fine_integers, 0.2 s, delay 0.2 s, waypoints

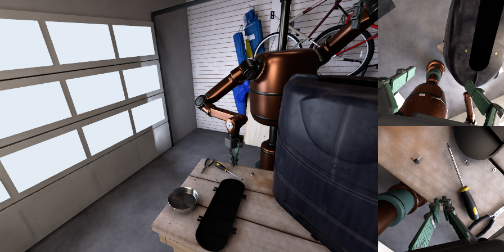R 229 -446 982, 0 0 -100, 29 -96 0, 10. L 510 -15 1671, 0 0 -100, 0 -100 0, 138. Camera 1146 -848 1656, -91 14 -38, 19 98 -10
22868,-44628,98191,-31039,-4588,31,983,51020,-1535,167130,-31414,-13,10,13800

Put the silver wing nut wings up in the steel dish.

24955,-48171,103990,-31045,-4598,33,721,51044,-1495,167119,-31413,-19,5,13798
